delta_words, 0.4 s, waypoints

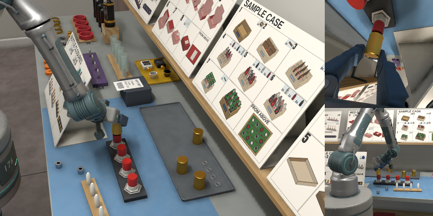R -158 758 1098, 21 67 71, -96 -1 30, 36. Base. Camera 881, 1 54 84, 100 -2 0

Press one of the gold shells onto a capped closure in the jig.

R left 1 down 7 near 4 close 9 B500500500
